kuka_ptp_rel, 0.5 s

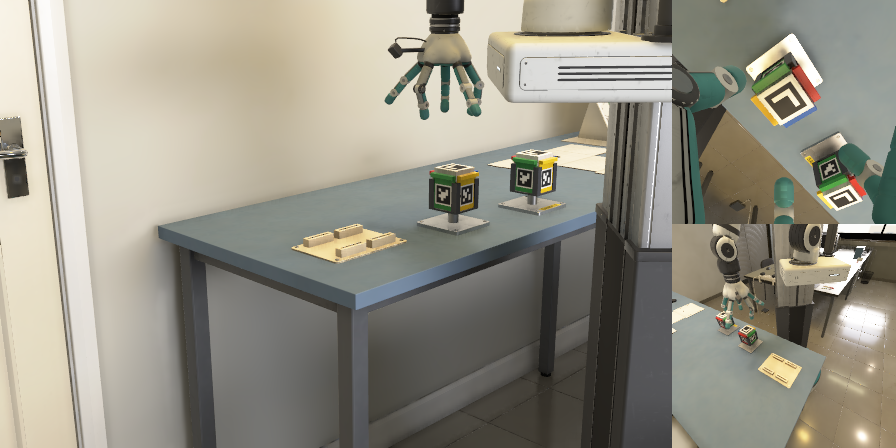R joints 62 18 134 0 28 68, 231 -329 1063, 0 -1 -100, -65 -76 0, 95, tips 0 -56 147, 112 -36 130, 32 45 147, -33 46 147, -108 -35 134. Torso joints 861. Base. Camera 277 1360 1292, 10 -96 -27, -100 -10 -2

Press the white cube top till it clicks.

PTP_REL {A1 -0.34, A2 -0.37, A3 -0.07, A4 0.00, A5 0.44, A6 0.34}
GRIP(99.8)
SET_little({little_x -2.3, little_y -0.9, little_z -1.8})
